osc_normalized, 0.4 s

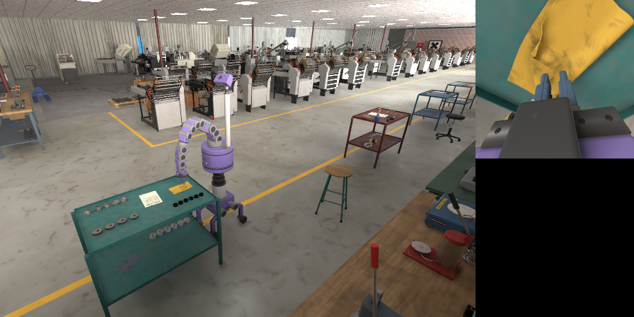R 514 107 38, -1 -1 -100, 73 -69 0, 17. Base. Camera 1508 1947 1256, -61 -66 -43, -73 68 0

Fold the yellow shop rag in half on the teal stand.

[-0.004, -0.001, -0.116, 0.000, 0.000, 0.000, 0.64, 0.000, 0.000, 0.000]
